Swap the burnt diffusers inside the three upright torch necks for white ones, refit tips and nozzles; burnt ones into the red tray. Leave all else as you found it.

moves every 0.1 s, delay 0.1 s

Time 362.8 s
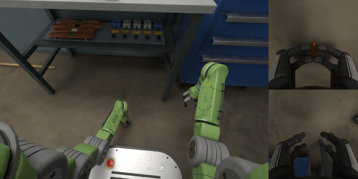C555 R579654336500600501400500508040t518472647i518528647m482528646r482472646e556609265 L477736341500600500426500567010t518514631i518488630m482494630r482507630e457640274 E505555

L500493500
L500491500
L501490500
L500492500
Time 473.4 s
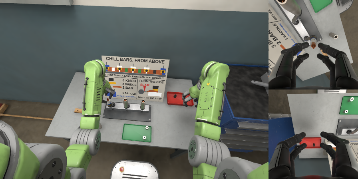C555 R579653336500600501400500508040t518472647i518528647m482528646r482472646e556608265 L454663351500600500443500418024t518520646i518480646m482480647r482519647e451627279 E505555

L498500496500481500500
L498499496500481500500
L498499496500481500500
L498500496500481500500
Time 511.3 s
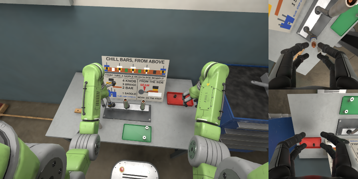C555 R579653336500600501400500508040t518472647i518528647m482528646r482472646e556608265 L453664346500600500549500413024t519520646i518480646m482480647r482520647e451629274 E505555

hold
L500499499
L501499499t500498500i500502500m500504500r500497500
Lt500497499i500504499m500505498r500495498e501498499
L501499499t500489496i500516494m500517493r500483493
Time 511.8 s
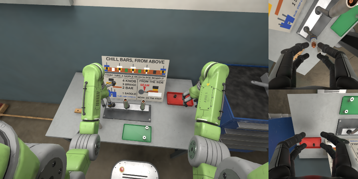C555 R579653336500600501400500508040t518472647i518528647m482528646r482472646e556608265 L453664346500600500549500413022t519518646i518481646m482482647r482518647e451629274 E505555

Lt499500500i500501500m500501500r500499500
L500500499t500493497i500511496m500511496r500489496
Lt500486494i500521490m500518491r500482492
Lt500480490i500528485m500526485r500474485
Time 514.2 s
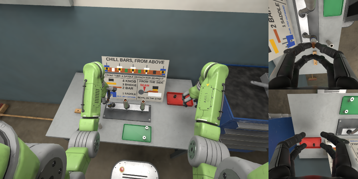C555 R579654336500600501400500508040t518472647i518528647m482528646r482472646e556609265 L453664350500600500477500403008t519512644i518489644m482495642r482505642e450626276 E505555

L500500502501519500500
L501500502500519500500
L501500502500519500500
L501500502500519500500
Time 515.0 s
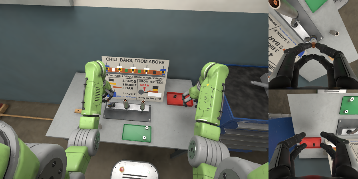C555 R579654336500600501400500508040t518472647i518528647m482528646r482472646e556609265 L454664352500600500428500431008t519512644i518489644m482495642r482505642e451624278 E505555

L502500501500519500500
L501500500500519500500
L501500500500519500500
L502500500501519500500
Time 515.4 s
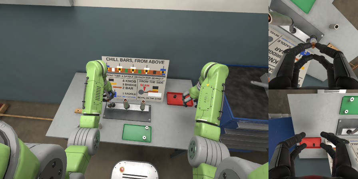C555 R579654336500600501400500508040t518472647i518528647m482528646r482472646e556609265 L455664353500600500411500455008t519511644i518488644m482495642r482505642e451622278 E505555

L502500500501519500500
L502500500500519500500
L502500500500519500500
L502500499500519500500
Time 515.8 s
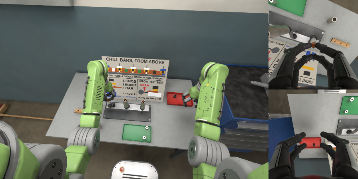C555 R579654336500600501400500508040t518472647i518528647m482528646r482472646e556609265 L457664353500600500402500482008t519512644i518488644m482495642r482505642e452621278 E505555

L502499499500519500500
L502500499500519500500i501532481
L502499499501519500500
L502499499501519500500
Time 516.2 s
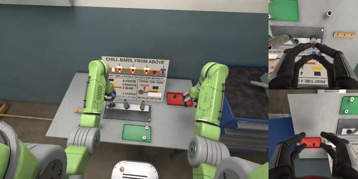C555 R579654336500600501400500508040t518472647i518528647m482528646r482472646e556609264 L458664353500600500401500511008t519512644i518488644m482495642r482505642e452620278 E505555

L502500499500519500500
L502499498500519500500
L502499498500519500500
L502500498500519500500
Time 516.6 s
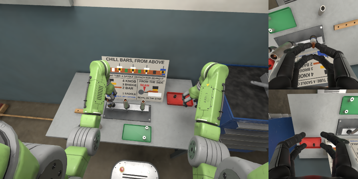C555 R579654336500600501400500508040t518472647i518528647m482528646r482472646e556609265 L459664353500600500408500540008t519512644i518488644m482495642r482505642e452619278 E505555

L502499498500519500500
L502499497500519500500
L502500497500519500500
L502500497500519500500
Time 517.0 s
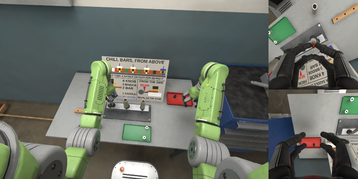C555 R579654336500600501400500508040t518472647i518528647m482528646r482472646e556609265 L461664352500600500423500564008t519512644i518488644m482495642r482505642e453618277 E505555

L502500497500519500500
L502499496500519499500
L501499496500519499500
L501500497500519500500i501531481
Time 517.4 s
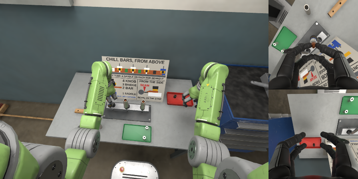C555 R579654336500600501400500508040t518472647i518528647m482528646r482472646e556609265 L462664351500600500445501584008t519512645i518489644m482495642r482505642e453617276 E505555

L502500497500519500500i501532481
L501500496500519500500i501532481
L501500496500519500500i501532481
L501500497500519500500i501532481
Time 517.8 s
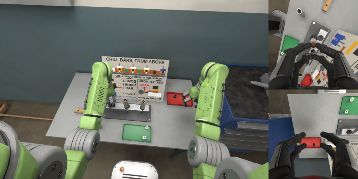C555 R579654336500600501400500508040t518472647i518528647m482528646r482472646e556609265 L462664350500600500472500596008t519512645i518489644m482495642r482505642e453616275 E505555

L501500497500518500500i501532481
L500500496500519500500i501532481
L500499496500519500500i502532481
L500500496500519500500i502532481
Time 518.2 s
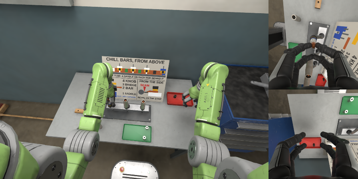C555 R579654336500600501400500508040t518472647i518528647m482528646r482472646e556609265 L462664348500600499500501600008t519512645i518488644m482495642r482505642e453615274 E505555

L500500496500519499500i502532481
L499499496500519499500i502532481
L498500497500519500500i502532481
L498500497500519500500i502532481
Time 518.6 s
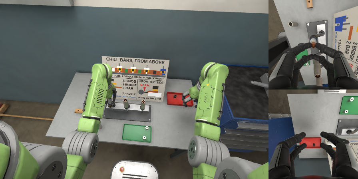C555 R579654336500600501400500508040t518472647i518528647m482528646r482472646e556609265 L462664347500600499529501596008t519512645i518488644m482495642r482505642e453613272 E505555

L498499497500519500500i502532481e500502498
L498500497500519500500i502532481e500503498
L498500497500519500500i502532481
L498500497500519500500i502532481
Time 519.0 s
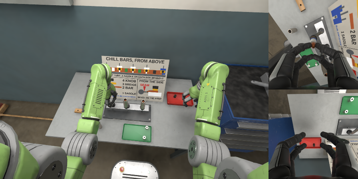C555 R579653336500600501400500508040t518472647i518528647m482528646r482472646e556608265 L461664346500600499555501583008t519512645i518488644m482495642r482505642e452613271 E505555

Re500499501 L497500497500519500500i502532481e499504498
L497500497500519500500i502532481
L498500498500519500500i502532481
L498500498500519500500i502532481
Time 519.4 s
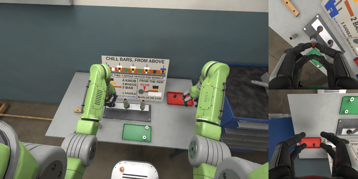C555 R579653336500600501400500508040t518472647i518528647m482528646r482472646e556607265 L460663345500600500577501564008t519512645i518488644m482495642r482505642e452613270 E505555

L497500498500519500500i502532481
L497500498500519500500t499479489i502532481
L497500498500519500500i502532481
L497500499500519500500i502532481
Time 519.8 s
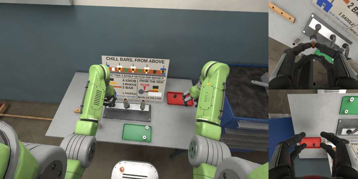C555 R579653336500600501400500508040t518472647i518528647m482528646r482472646e556608265 L459663344499600500592501539008t519512645i518488644m482495642r482505642e452611269 E505555

L497499499500518500500i502532481
L498499499500513500500i502532481
L499499499500507500500i502532481
L499499499500503500500i502532481
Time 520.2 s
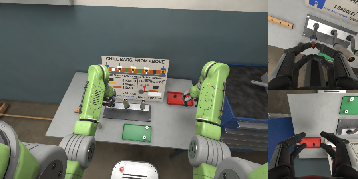C555 R579653336500600501400500508040t518472647i518528647m482528646r482472646e556607265 L458663344499600500598501518008t519512645i518488645m482495642r482505642e452610268 E505555

L499500499500503500500i502532481
L499500499500503500500i502532481
L499500499500503500500i502532481
Li502532481e500513501
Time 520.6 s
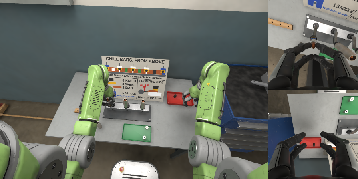C555 R579653336500600501400500508040t518472647i518528647m482528646r482472646e556608265 L458663344499600500599501514008t519512645i518488644m482495642r482505642e451610268 E505555

L500500499i502532481
L500500499500501500500i502532481
Li502532481e499507500
Li502532481
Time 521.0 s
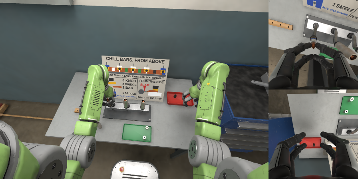C555 R579653336500600501400500508040t518472647i518528647m482528646r482472646e556608265 L458663344499600500599501513008t519512645i518488644m482495642r482505642e452611268 E505555

Li502532481
Li502532481
Li502532481
Li502532481
Li502532481
Li503532481
Li503532481
Li503532481
Li503532481
Li503532481
Li503532481
Lt499475485i503537475m500530479r500470479
L500499499500501500500t499472483i502540472m500533475r500467475
L500499499500502500500t499471482i502541470m500535474r500465474
L500500499500504500500i502541470
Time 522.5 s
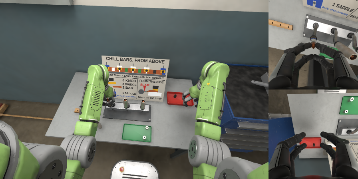C555 R579653336500600501400500508040t518472647i518528647m482528646r482472646e556607265 L458663344499600500599501512007t519511645i518488644m482496642r482505642e452612268 E505555

L499500498500505500500i502541470
L499499498500504500500i502542470
L499500499500504500500i502541470
L499500499500505500500i502542470
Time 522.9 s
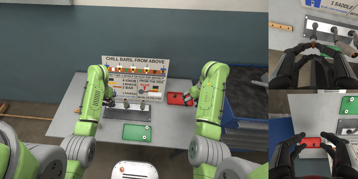C555 R579653336500600501400500508040t518472647i518528647m482528646r482472646e556607265 L458663344499600500600501507007t519511644i518488644m482496642r482505642e451612268 E505555

L499500499500505500500i502542470
L500500499500504500500i502542470
L500500499500504500500i502541470
L500500499500504499500i503542470
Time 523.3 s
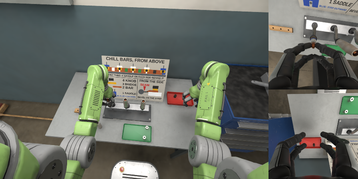C555 R579653336500600501400500508040t518472647i518528647m482528646r482472646e556608265 L458663344499600500600501500007t519511644i518488644m482496642r482505642e452612268 E505555

Li503542470
L500500499500502500500i503542470
Li503542470
Li503542470
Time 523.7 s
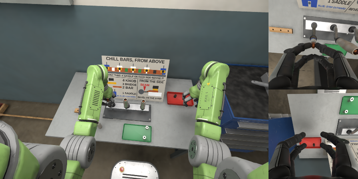C555 R579653336500600501400500508040t518472647i518528647m482528646r482472646e556608265 L457663344500600500600500497007t519511644i518488644m482496642r482505642e451612268 E505555

Li503542470
Li503542470
Li503542470
Li503542470
Li503542470
Li503542470
Li503542470
Li503542470
Li503542470
Li503542470
L500500500500501500500i503542470
L500499500500502500500i503542470
L499499499500504500500i503542470
L499500500501505500500i503542470
L499500500501505500500i503541470
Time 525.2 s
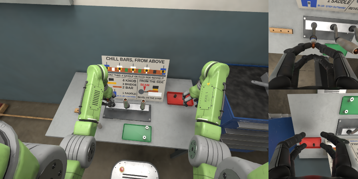C555 R579653336500600501400500508040t518472647i518528647m482528646r482472646e556607265 L457663344500600499600500495007t519511644i518489644m482496642r482505642e451611268 E505555

L499499499500506500500i503541470
L499499499500506500500i503541470
L499499499500505500500i503542470
L499499499500505500500i503542470
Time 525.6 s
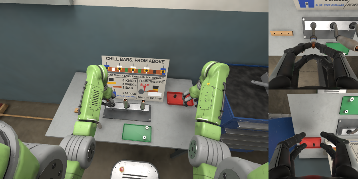C555 R579653336500600501400500508040t518472647i518528647m482528646r482472646e556607265 L457663344500600500599500487007t519511644i518489644m482496642r482505642e451611268 E505555

L499499499500505500500i503541470
L500499499500504500500i503541470
L500499499500503500500i503541470
Li503542470
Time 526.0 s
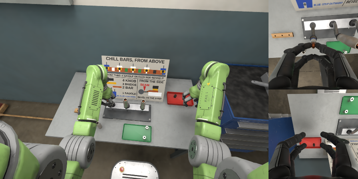C555 R579653336500600501400500508040t518472647i518528647m482528646r482472646e556607265 L457663344500600500598500481007t519511644i518489644m482496642r482505642e451611268 E505555

Li503542470
Li503541470
Li503541470
Li503542470
Li503542470
Li503542470
Li503542470
Lt499477488i503533479m500527482r500472482
Lt500492497i501513495m500510495r500490495
Lt500501500i500500501m500500501r500500501
L500500499t500501500i500499500m500499500r500501500
Lt500501499i500499499m500499499r500501499
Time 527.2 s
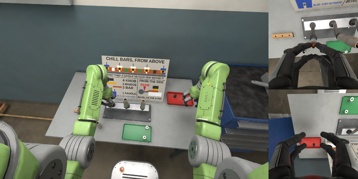C555 R579653336500600501400500508040t518472647i518528647m482528646r482472646e556607265 L457663344500600500598500480010t519513645i518487645m482495643r482506643e451611268 E505555

Lt500502499i500499499m500499499r500501499
Lt499506500i500495500m500493500r500507500
Lt499511501i500489501m500486502r500513502
Lt500508502m500485503r500514503
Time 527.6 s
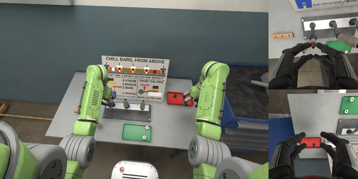C555 R579653336500600501400500508040t518472647i518528647m482528646r482472646e556607265 L457663344500600500598500480016t519516644i518484645m482492643r482509643e451611268 E505555

Li500494501m500489503r500510503
Lt500501501m500494502r500506502
L499499498500499500500m500497501
L499499497500498500500t500501500
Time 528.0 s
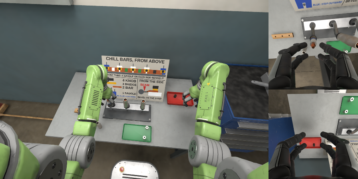C555 R579653336500600501400500508040t518472647i518528647m482528646r482472646e556607265 L457663344500600500598500480033t519524646i518475646m482477646r482523646e451611268 E505555

L499499495500496500500r500501500
L499498493500494500500t500501500i500499500m500499500r500502500
L499497490501491500500
L499497489501489500500t500501500m500498500
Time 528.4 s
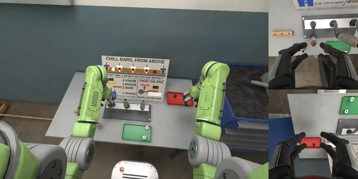C555 R579653336500600501400500508040t518472647i518528647m482528646r482472646e556607265 L456663342500600500599500486034t519525646i518475646m482476647r482525647e451611266 E505555

L498497486500487500500
L498497484499484500500t500501500i500499500r500501500
L496499484499483500500
L494501484500482500500t500501500m500499500r500501500
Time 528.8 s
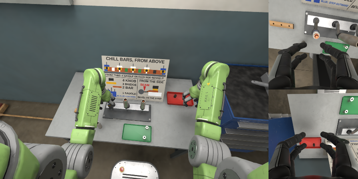C555 R579653336500600501400500508040t518472647i518528647m482528646r482472646e556607265 L456662337500600500600500506036t519526646i518474646m482474647r482526647e451612261 E505555

L493505484500481500500
L492508486500482500500t500501500i500499500m500499500r500501500
L490510489499482500500
L489511491499481500500t500501500i500499500m500499500r500501500
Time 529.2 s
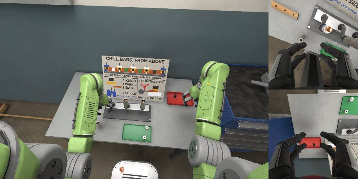C555 R579653336500600501400500508040t518472647i518528647m482528646r482472646e556607265 L453664331500600501594500533038t519527646i518473646m482473647r482527647e450614254 E505555

L489512493500482500500
L490512494500483501500
L494508496500489501500
hold
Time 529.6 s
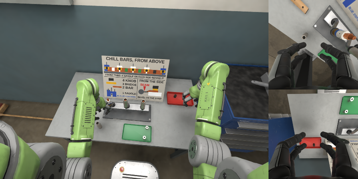C555 R579653336500600501400500508040t518472647i518528647m482528646r482472646e556607265 L448669328500600500582500558040t519528646i518473646m482472647r482528647e450618252 E505555

L499500498500499500500i500499500m500499500r500501500
L496505496500493500500
L493511494500485500500t500501500i500499500r500501500
L500500499500500500500i500499500
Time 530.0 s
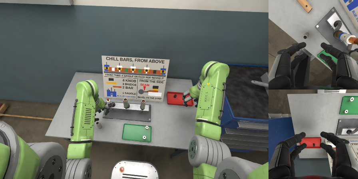C555 R579653336500600501400500508040t518472647i518528647m482528646r482472646e556608265 L447671327500600500577501564040t519528646i518472646m482472647r482528647e450619251 E505555

hold
hold
hold
hold
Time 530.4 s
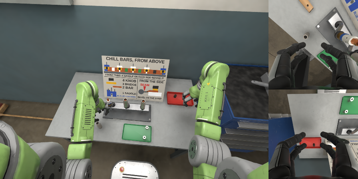C555 R579653336500600501400500508040t518472647i518528647m482528646r482472646e556607265 L447671327500600500577501564042t519529646i518471646m482472647r482529647e450619251 E505555

L499499499
hold
Re500499500 Le500506501
Lt500501500i500499500m500499500r500501500
L500500499t500502500i500498500m500498500r500502500
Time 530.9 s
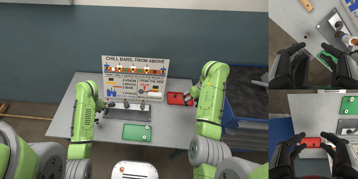C555 R579652336500600501400500508040t518472647i518528647m482528646r482472646e556607265 L447670327500600500577501564042t519529646i518471646m482471647r482529647e450619251 E505555

L500500499500499500500m500498500r500502500
L499502498500496500500
L499503498500494500500m500499500
L498505498500492500500
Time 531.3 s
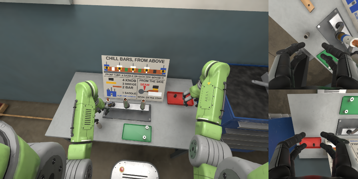C555 R579652336500600501400500508040t518472647i518528647m482528646r482472646e556606265 L447671326500600500574501567045t519531646i518470646m482470647r482530647e450620251 E505555

L497507498500490500500
L500500499500500500500
hold
hold
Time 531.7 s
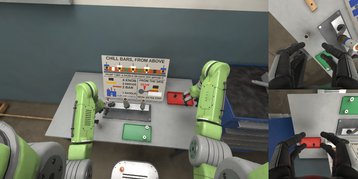C555 R579652336500600501400500508040t518472647i518528647m482528646r482472646e556606265 L447672326500600499571501570046t519531646i518469646m482469647r482531647e450621251 E505555

hold
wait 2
Re500499500 Le500505501
hold
hold
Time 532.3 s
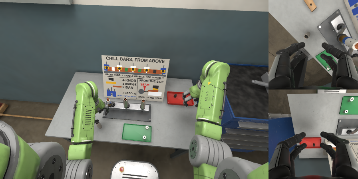C555 R579652336500600501400500508040t518472647i518528647m482528646r482472646e556606265 L447671326499600499571501570046t519531646i518469646m482469647r482531647e450621251 E505555

hold
hold
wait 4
L499500501500495500500
L499501502500489500500
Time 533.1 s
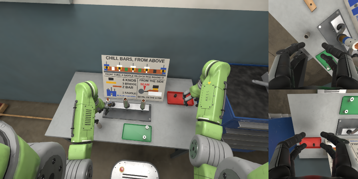C555 R579651336500600501400500508040t518472647i518528647m482528646r482472646e556605265 L447671326500600499571501571046t519531646i518469646m482469647r482531647e450621251 E505555

L499501503500487500500
L498502504500486500500
L497502504500485500500
L497503504501485500500
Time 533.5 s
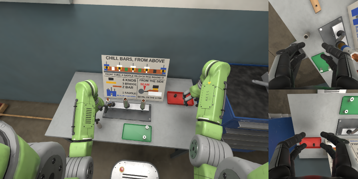C555 R579651336500600501400500508040t518472647i518528647m482528646r482472646e556605265 L446672328500600499555501584046t519531646i518469646m482469647r482531647e450622253 E505555

L497503505501485500500
L497504505500484500500
L496505505500483500500
L496505506500483500500
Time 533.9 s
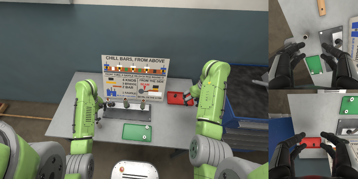C555 R579651336500600501400500508040t518472647i518528647m482528646r482472646e556605265 L445674331500600499533501594046t519531646i518469646m482469647r482531647e450624255 E505555

L496505506500483500500
L496506505501483500500
L495506505501482501500
L495507504500482501500
